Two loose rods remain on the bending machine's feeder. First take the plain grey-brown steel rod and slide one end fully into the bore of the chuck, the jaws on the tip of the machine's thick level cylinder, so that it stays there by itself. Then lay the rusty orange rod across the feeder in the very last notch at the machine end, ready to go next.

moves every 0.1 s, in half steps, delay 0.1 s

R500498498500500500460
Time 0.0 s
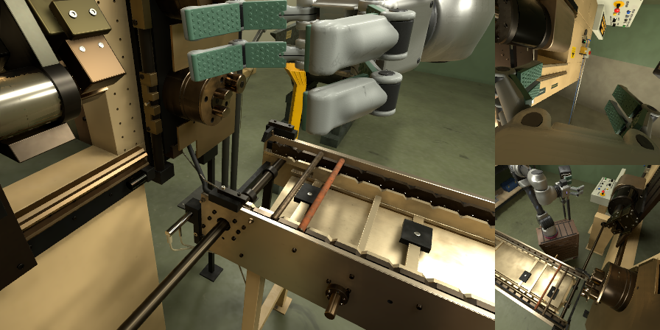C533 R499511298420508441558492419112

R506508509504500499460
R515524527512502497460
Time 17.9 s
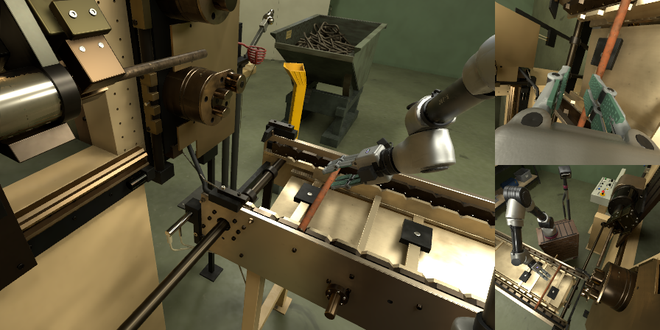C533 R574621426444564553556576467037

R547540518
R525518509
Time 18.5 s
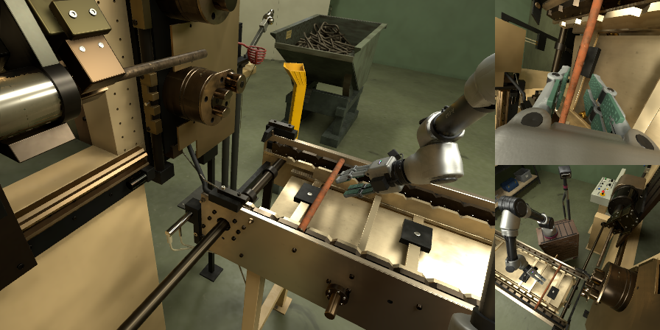C533 R582628430444564552557576467037

hold
R495496497
R493496497
hold
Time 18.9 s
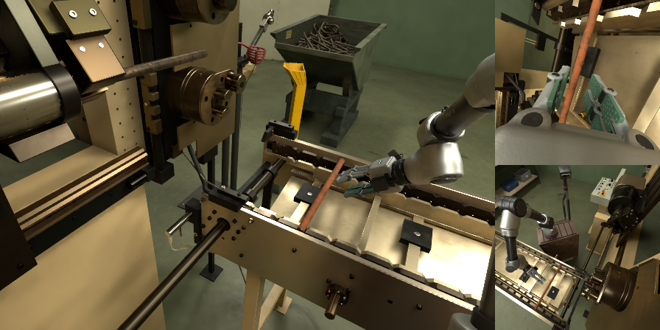C533 R582628430444564552557576467037

hold
R481512508
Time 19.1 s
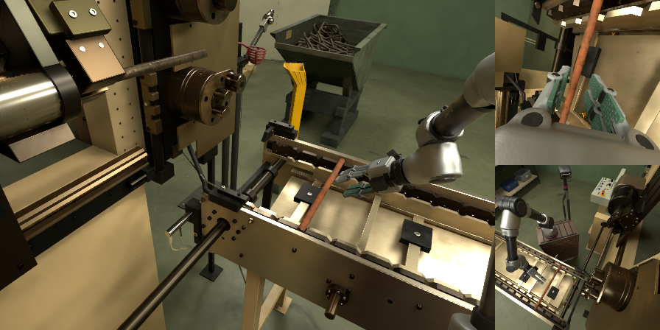C533 R582628430444564552557576467037

R463528519
R454540523
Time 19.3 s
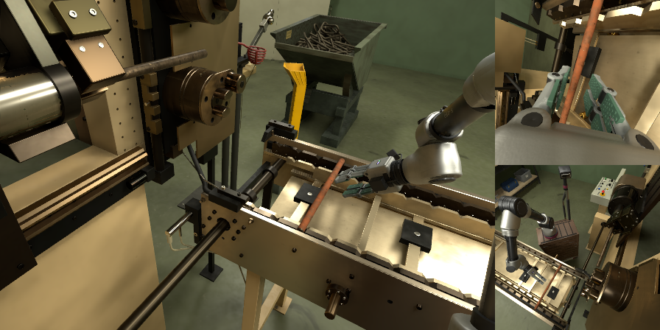C533 R581629431444564553557576467037

R458536522
R459534520
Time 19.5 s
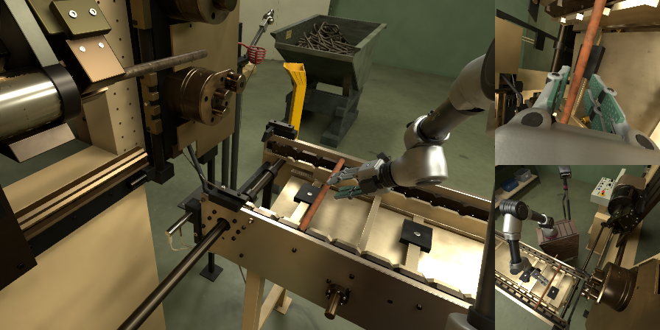C533 R575635434444564552557576467037

R465530516
R468526514
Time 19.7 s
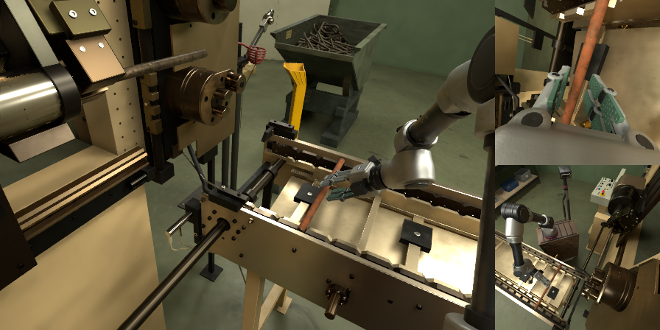C533 R571638436444564552557576467037

R472522513500502500500
R481512506
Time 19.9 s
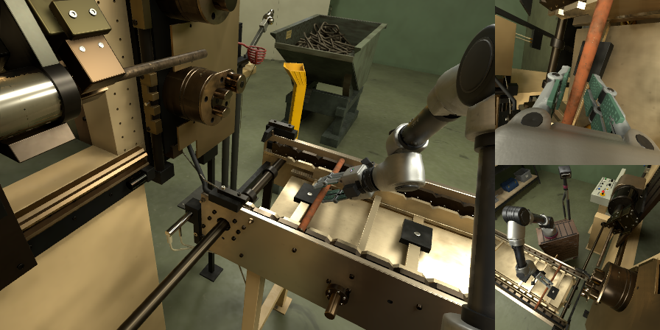C533 R568641438444564552557576467037

hold
R500496498
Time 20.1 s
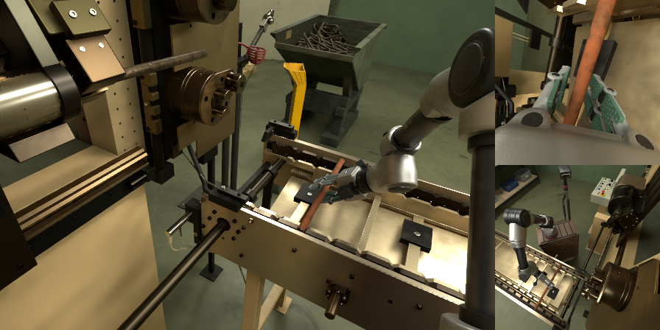C533 R566643439445565553556576467037

R500496498500500500464
hold
hold
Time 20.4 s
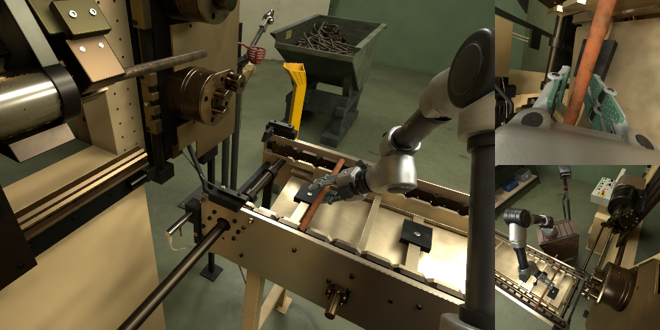C533 R566643439445565553556576467037

hold
hold
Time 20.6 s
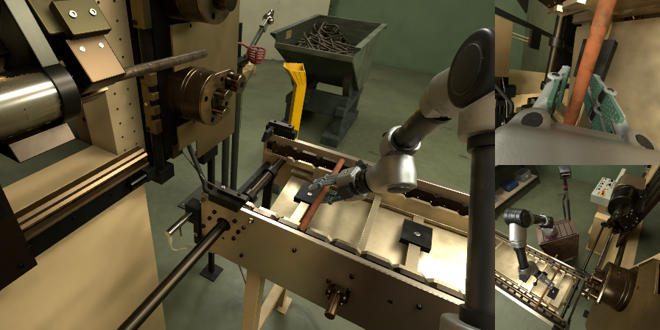C533 R566643439445565553556576467036

hold
hold
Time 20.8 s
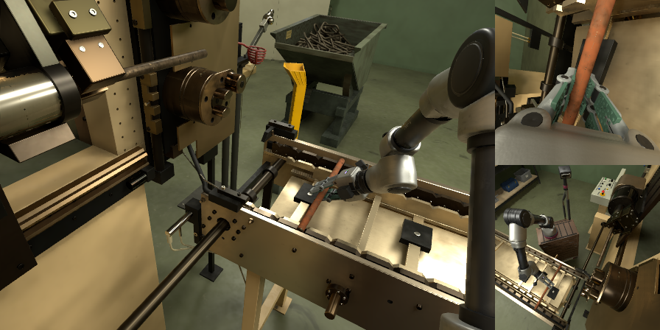C533 R566643439445565553557576467018

hold
R496472501
R489452505
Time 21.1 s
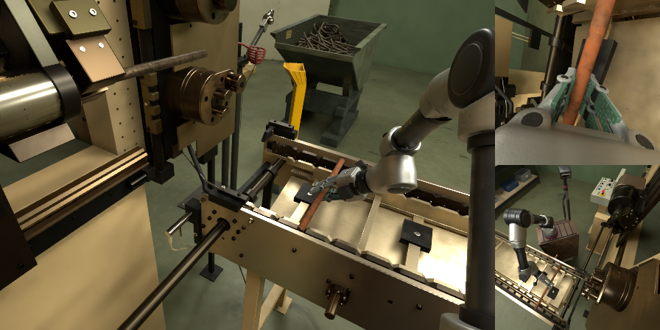C533 R566643439445565553557575467017

R465446516
R441456528
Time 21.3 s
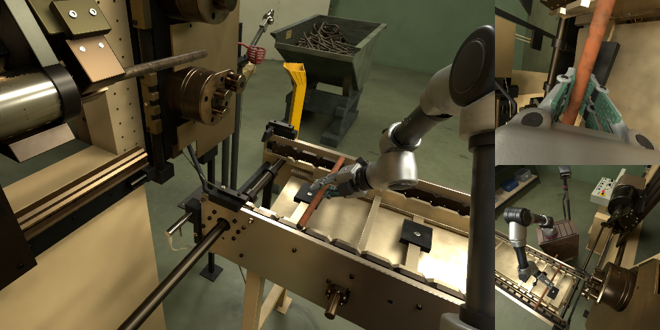C533 R565638440444565552556576466017

R419472541
R408484548
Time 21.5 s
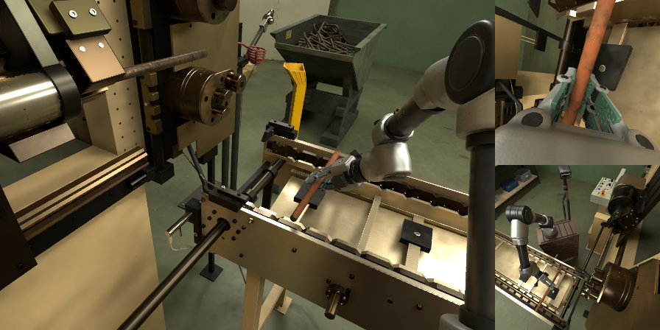C533 R558635444445565552556575466017

R401494550
R405492549
